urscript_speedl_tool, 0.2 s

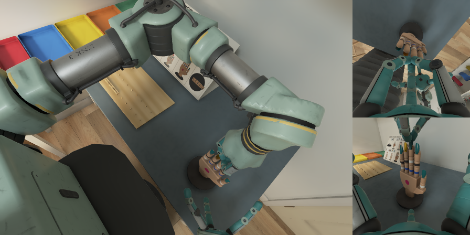R 180 527 32, 16 0 99, 85 50 -14, 142, tips 0 -109 127, 96 55 129, -96 55 129. L 187 444 114, -1 100 0, 99 1 12, 0, tips 0 8 145, 6 -3 146, -8 -4 146. Base. Camera 690, 10 88 46, 99 -11 0

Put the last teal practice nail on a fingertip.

speedl(in_tool([0.000, 0.000, 0.000, 0.00, 0.00, 0.00]), a=5) # right
rq_move(0) # right
set_thumb([0.000, 0.000, 0.000]) # right
set_index([0.000, 0.000, 0.000]) # right
set_middle([0.000, 0.000, 0.000]) # right
speedl(in_tool([-0.005, -0.001, 0.003, 0.00, 0.00, 0.00]), a=5) # left
rq_move(255) # left
set_thumb([0.000, 0.000, 0.000]) # left
set_index([0.000, 0.000, 0.000]) # left
set_middle([0.000, 0.000, 0.000]) # left
set_base([0.000, 0.000, 0.00])
